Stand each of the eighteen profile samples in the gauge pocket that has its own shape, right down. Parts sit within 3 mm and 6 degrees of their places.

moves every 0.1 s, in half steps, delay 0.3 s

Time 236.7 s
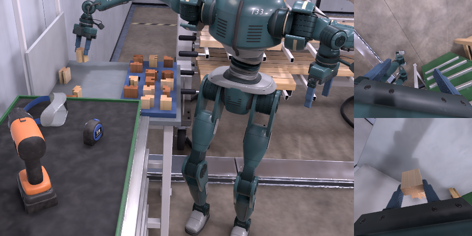C531 R392682690482594472585501447047e473607715 L622651536500600500430500429110e690609566

R524498468499464498500e500512500
R524496468499464498500
R524496470500464500500
R524496470500464500500
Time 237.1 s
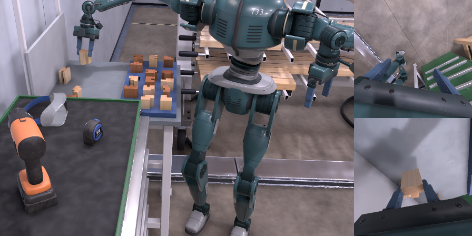C531 R397681682490594468596501472047e473608715 L622651536500600500430500429110e690609565

R526496469500466500500
R524496470500466500500
R524498470499464498500
R524498470499464498500e493504494
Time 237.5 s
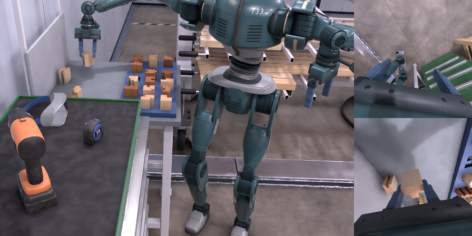C531 R403680676499594466600501500047e473608715 L622651536500600500430500429110e690608566

R526498469500464500500e494506496
R526496469500464500500e494506496
R524498470500466500500
R523498471500466500500
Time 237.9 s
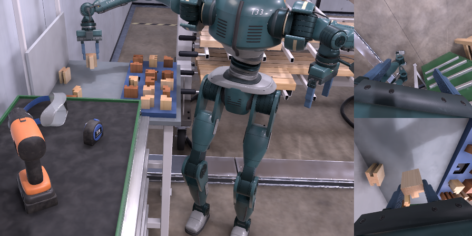C531 R408680669509594468596500527047e471608714 L622651536500600500430500429110e690609566

R523496471500464500500
R524496470500464500500
R524496470500464500500
R525498472500464500500
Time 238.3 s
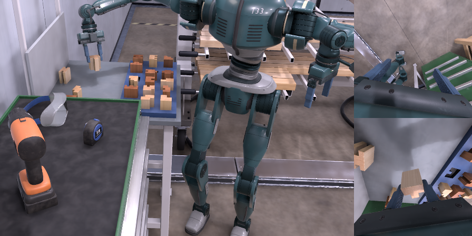C531 R414679662517594471585501552047e469609712 L622651536500600500430500429110e690608566

R525498472500466500500
R525498472499466498500e490508491
R523498471499464498500
R523498471500464500500
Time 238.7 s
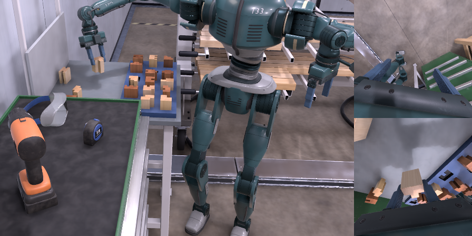C531 R420678656524594477567501574047e467608710 L622651536500600500430500429110e690608566

R521496474500468500500
R513498486500480500500
hold
R500500500
